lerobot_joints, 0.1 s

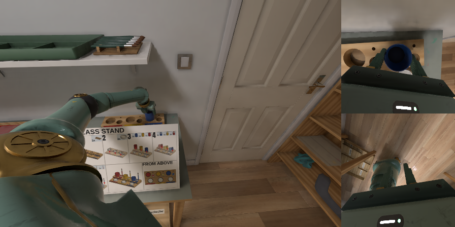R joints 40 59 -49 127 102 -119 97, 361 -271 143, 5 0 -100, 0 -100 0, 30. L joints 55 65 -65 62 84 -59 47, 526 610 90, 36 21 -91, 50 -86 0, 63. Torso joints 380. Base. Head 41 39. Camera 116 57 628, 58 51 -63, 66 -75 0
{"right_j1.pos": 40.3, "right_j2.pos": 58.7, "right_j3.pos": -49.2, "right_j4.pos": 127.4, "right_j5.pos": 102.1, "right_j6.pos": -119.0, "right_j7.pos": 96.9, "right_grip.pos": 27, "left_j1.pos": 55.4, "left_j2.pos": 64.9, "left_j3.pos": -64.7, "left_j4.pos": 62.0, "left_j5.pos": 83.8, "left_j6.pos": -59.2, "left_j7.pos": 47.3, "left_grip.pos": 57, "t1.pos": 379.9, "forward.pos": 0.0, "left.pos": 0.0, "turn_left.pos": 0.0, "pan.pos": 41.4, "tilt.pos": 39.1}

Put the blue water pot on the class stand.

{"right_j1.pos": 40.3, "right_j2.pos": 58.7, "right_j3.pos": -49.2, "right_j4.pos": 127.4, "right_j5.pos": 102.1, "right_j6.pos": -118.9, "right_j7.pos": 96.9, "right_grip.pos": 27, "left_j1.pos": 54.7, "left_j2.pos": 64.2, "left_j3.pos": -64.8, "left_j4.pos": 61.0, "left_j5.pos": 83.3, "left_j6.pos": -57.9, "left_j7.pos": 46.8, "left_grip.pos": 52, "t1.pos": 379.9, "forward.pos": 0.1, "left.pos": -0.1, "turn_left.pos": 0.0, "pan.pos": 41.3, "tilt.pos": 39.1}
